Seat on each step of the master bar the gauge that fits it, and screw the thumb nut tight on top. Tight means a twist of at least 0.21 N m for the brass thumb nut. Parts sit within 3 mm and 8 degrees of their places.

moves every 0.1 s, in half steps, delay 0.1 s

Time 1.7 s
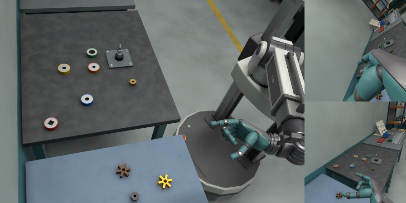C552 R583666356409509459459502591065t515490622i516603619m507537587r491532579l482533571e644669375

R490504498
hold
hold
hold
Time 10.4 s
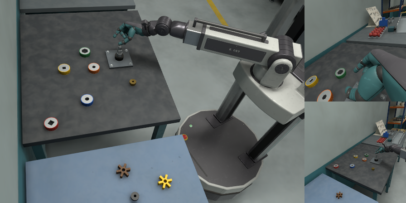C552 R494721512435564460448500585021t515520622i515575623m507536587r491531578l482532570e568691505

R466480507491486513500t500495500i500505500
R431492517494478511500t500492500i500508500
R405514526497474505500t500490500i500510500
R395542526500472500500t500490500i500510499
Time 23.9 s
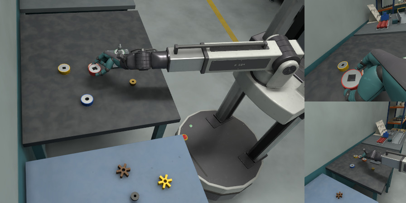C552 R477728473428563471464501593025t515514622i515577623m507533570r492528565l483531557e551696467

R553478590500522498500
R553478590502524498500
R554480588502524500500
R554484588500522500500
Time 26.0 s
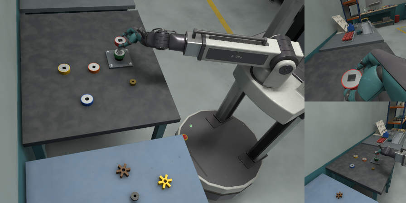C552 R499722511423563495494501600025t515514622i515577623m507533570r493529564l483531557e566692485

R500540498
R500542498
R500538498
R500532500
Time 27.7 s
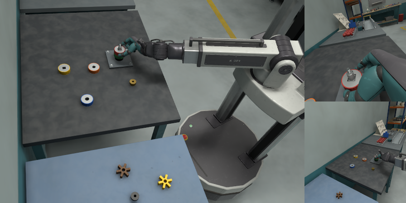C552 R499736511422562493491499600029t515512622i514580623m507533570r493528565l483531557e567704486

R498484498500498502500t500492499i501509499m500501511r499502509l499500509
R500462500499494504500t500497500m499502511l499500506
R497438493501486506500m499503508r499501504l500500506
R493420484501478506500m500502505r500501505l500501506
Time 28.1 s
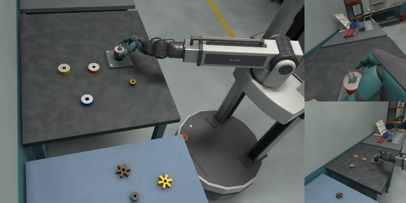C552 R499731511421560491488499599042t515504622i515589622m506534582r492530573l482531564e569699488

R483436460499474506500m500501503r500501503l500501506
R471474431500474502500m500501502r500501503
R463510411502474500500
R461528407502476498500l500501502
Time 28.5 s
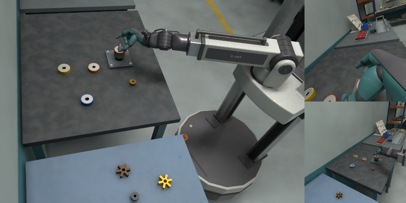C552 R495721500422558477471499596043t515505622i515590622m506536586r492531578l482532569e568694484

R461536407501478496500
R461538407501478496500
R461538407501478496500
R461538407501478494500
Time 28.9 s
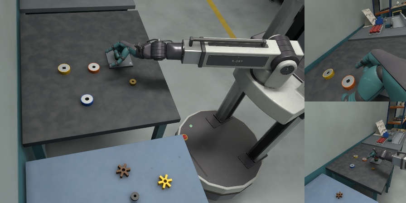C552 R487728481428560466456498590043t515505622i515590622m506536587r492531579l482532570e561699474

R462538405501478494500
R462538405501478496500
R461538409501478496500
R463536411501478496500
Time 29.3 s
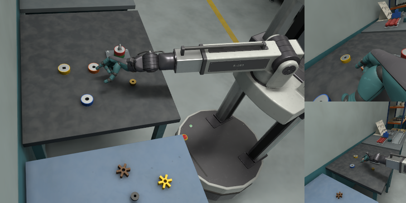C552 R480736461436563456443499582043t515505622i515590622m506536587r492531579l482532570e553704464

R469530422501482496500
R477524440501486496500
R487516465
R493508486500496498500
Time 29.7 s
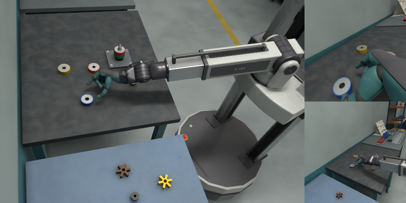C552 R474742446443565450434500575043t515505622i515590622m506536587r492531579l482532570e547708457

R498502498500498500500
hold
hold
R491510494
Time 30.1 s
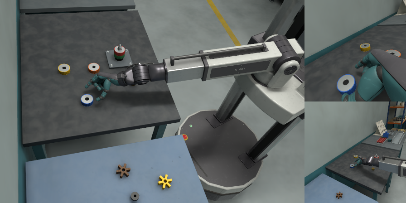C552 R474742445443565449433500574043t515505622i515590622m506536587r492531579l482532570e547708457

R482526486
R475534481t500503500i500496501
R477534481t500507500i500493501
R485524485t500509500i500490501
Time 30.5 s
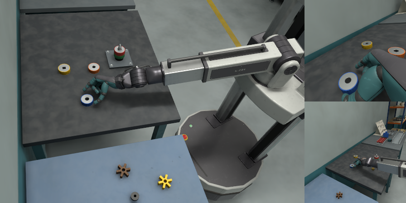C552 R471747442443565449433500574041t515506622i516587623m506536587r492531579l482532570e542713454

R493510493t499509500i499489500
Ri499497500
Rt500494500i500504500
Rt501502499i501496500m500499499r500499498l500500499
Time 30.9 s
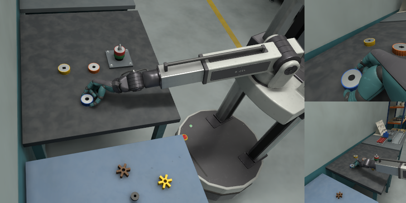C552 R469749441443565449433500574031t515512623i515581623m506537587r492531579l482532570e542714453

R498500500t501513498i502484499m500498496r500499496l501499496
Rt501521496i502477497m500498496
Rm500498496r500499496l502499496
Rt501523495i502477496m500498496r500499496l502500496
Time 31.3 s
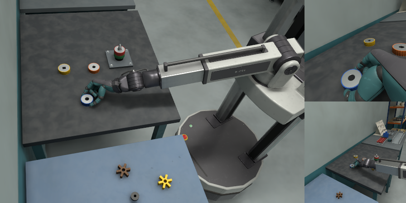C552 R469749441443565449433500574027t515514622i516577623m506534583r492530575l483531566e541714453

R504486509m500498496r500499496l501500496
R509466524m500499496r500499496l501499496
R520450551t503522495m500499496r500499496l500499496
R532446576m500499496r500499496l500500496
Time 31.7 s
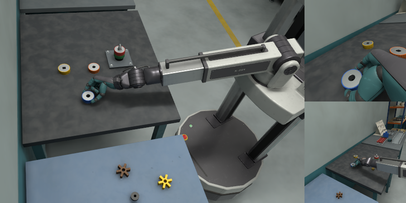C552 R471744446443565449433500574025t514514622i515577623m506533578r492529570l484530561e544709458

R537446591m500499496r500499496
R538450595m501499496r500499496l500501498
R538452595
R540452596m500500497r500500497
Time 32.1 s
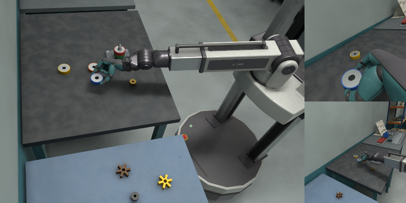C552 R479733466443565449433500574025t515514622i515577623m507531573r492528566l483531557e553700474

R540452596
R538452595
R538458595m500501499r500501498
R540464598
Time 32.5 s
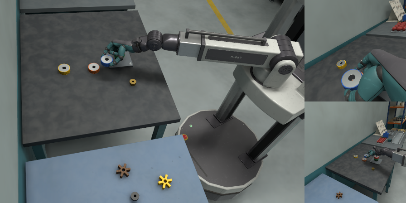C552 R488723486443565449433500574025t515514622i515577623m507532571r492528565l483531557e561692491

R541476600
R541490602500500500500
R535504589
R528510567
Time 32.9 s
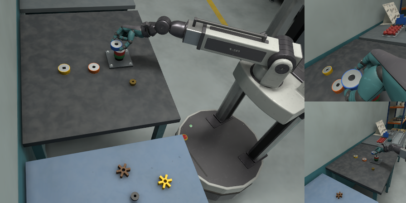C552 R496720507443564448433500574025t515514622i515577623m507532570r492529564l483531557e569690508

R517508540
R507504516
hold
hold
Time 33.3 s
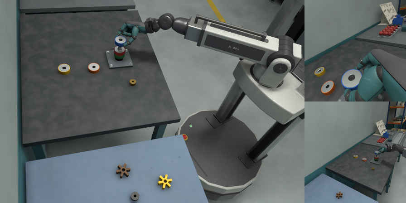C552 R498722512443565449433500574025t515514622i515577623m507532570r492529564l483531557e571691512

R498502498
R498514498498500500500
R499530496498500502500
R499534496498500502500
R498532498
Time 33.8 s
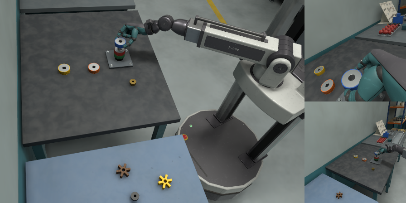C552 R498726512443564448433500574025t515514622i515577623m507532570r492529564l483531557e571695512

R498526500
R498526500
R498516498
hold
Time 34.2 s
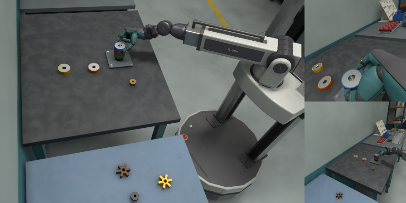C552 R498732512443563448433501574025t515514622i515577623m507532570r492529564l483531557e571699512

hold
Rt502517497i501482498
Rt501506500i501494500
R498500498t500499500i500501500r500499500
Rr500499500
Rt500499500r500500499
Ri500501500r500501500
Rt500497500i500502500
Rt500493499i500508499m500501505r500500503l500499504
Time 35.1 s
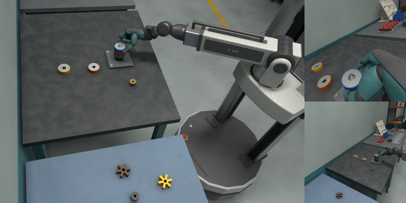C552 R498732512443563448433501574029t515512622i515580623m507532570r492529565l483531557e571699512

R510498510498496502500t500492500i500510499m500502509l500500504
R530496524495488505500t500495500m500502509r499502509l499500508
R554498525493478507500t500499500i500503500m499503508r499502507l500500505
R573502511492470509500t500501500i500501500m499502509r499502508l500501509
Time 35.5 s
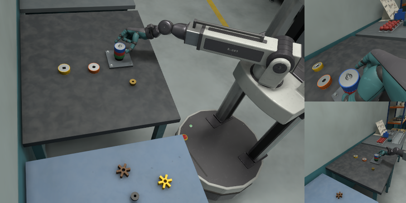C552 R502731515445561443429501570043t515504622i515590622m507534579r492529572l482531563e576700518

R572512478495466507500t500505500i500497501
R556522442500464502500t500508500i500494501r500501503
R534530413504464499500t500509500i500493501l500501502
R514532397507464495500
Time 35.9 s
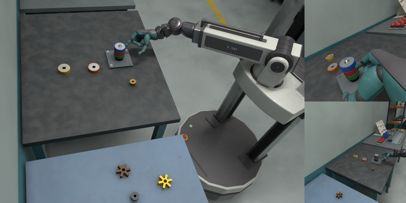C552 R516734508458558430414500552035t515510622i515586623m506536587r491531578l482532570e585704519

R505530391509466494500t500498500i500495500
R501526392511470494500t500497500
R500522410511476496500t500499500
R497516432509482498500t500503500
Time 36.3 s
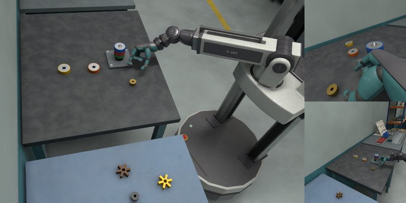C552 R519740486475564427405499531032t515511622i516580623m506536587r492531579l482532570e581706508

R498510461505490497500i500496500m500500499r500500499
R499504484t500501500i500501500
R499500496t500501500i500501500
Ri499502500
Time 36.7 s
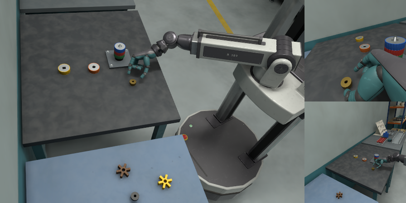C552 R519742479481566428403500526028t515514622i516580623m506536586r492532578l482532570e579706505

Rm500500501
R494512491
R490530480i500499500
R487538473t500503500i500495500
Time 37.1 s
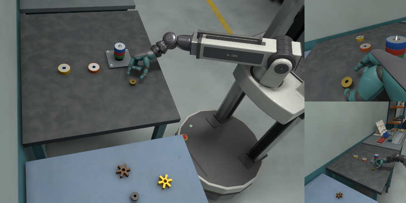C552 R518744477481566428403500525028t515515622i515580623m506536587r492532578l482532570e578708504

R489534471t500507500i500492500
R494522480t500510500i500490500
R498510491t500509500i500489500
Ri500494500
